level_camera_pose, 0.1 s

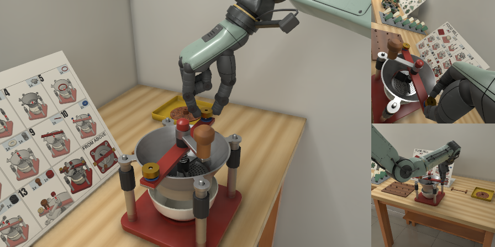R 35 291 566, 1 100 -1, -98 0 -18, 9, tips 19 37 148, 21 75 150, 9 54 76, -14 51 67. Base. Camera 482, -1 50 87, 100 2 0
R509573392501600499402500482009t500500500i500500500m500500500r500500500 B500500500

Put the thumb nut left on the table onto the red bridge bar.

R509573391500600500401500513000t502515496i502484495m500499501r500499501
